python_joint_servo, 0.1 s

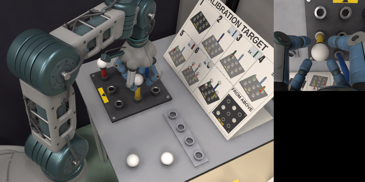R joints 80 -46 4 105 0 71 -16, 369 -350 134, 0 0 -100, 95 -31 0, 53, tips 0 -36 157, 36 0 157, 0 37 157, -36 0 157. Torso joints 534. Base. Camera -207 -368 823, 60 2 -80, 3 -100 -1
arm.servo_j([1.388, -0.797, 0.062, 1.840, 0.001, 1.236, -0.278])
arm.gripper.move(0.053)
arm.move_thumb(0.000, -0.036, 0.157)
arm.move_index(0.036, 0.000, 0.157)
arm.move_middle(0.000, 0.037, 0.157)
arm.move_ring(-0.036, 0.000, 0.157)
torso.move(0.534)
base.move(0.000, 0.000, 0.000)

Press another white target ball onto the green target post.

arm.servo_j([1.375, -0.781, 0.046, 1.792, 0.001, 1.299, -0.282])
arm.move_index(0.037, 0.000, 0.157)
arm.move_middle(0.000, 0.036, 0.158)
